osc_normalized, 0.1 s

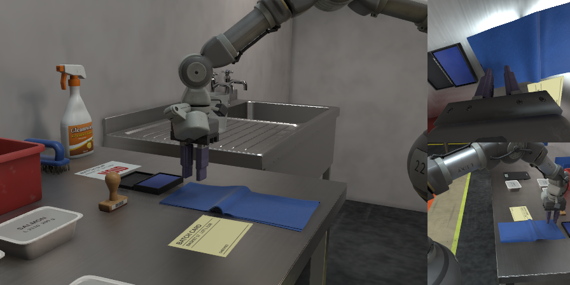R 640 -186 54, 0 0 -100, -66 76 0, 26. Camera 904 722 340, -31 -92 -22, -95 32 1

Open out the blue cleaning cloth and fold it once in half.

[-0.031, 0.060, 0.022, 0.009, 0.006, -0.111, 0.34]
